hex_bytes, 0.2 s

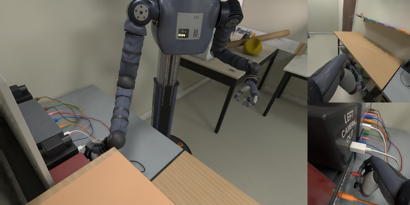R -252 736 498, -30 87 -38, -67 9 74, 1, tips 17 34 106, 19 56 108, 7 43 67, -10 41 59, -22 40 54. L 458 518 733, -68 64 -35, -45 0 89, 11, tips 18 -29 107, 17 -65 108, 6 -43 74, -10 -40 66, -21 -39 59. Base. Camera 786, 4 59 81, 100 -6 0

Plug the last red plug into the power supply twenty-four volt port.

81080380B800800800FF9800800800800800800800800800800800800800800800800800800800800800E2F800800800800800800800800800800800800800800800800800800
